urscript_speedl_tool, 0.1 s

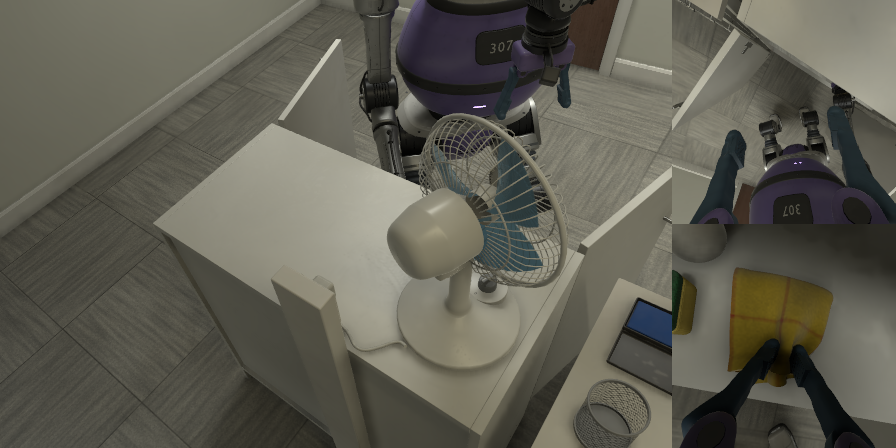R -31 1139 794, -31 86 -40, -79 0 61, 13. L 273 599 762, 0 100 0, -99 0 -13, 100. Camera 1617, -10 75 65, 99 13 0

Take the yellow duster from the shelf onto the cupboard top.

speedl(in_tool([0.015, -0.002, -0.047, 0.00, 0.00, 0.00]), a=5) # right
rq_move(237) # right
speedl(in_tool([0.000, 0.000, 0.000, 0.00, 0.00, 0.00]), a=5) # left
rq_move(0) # left
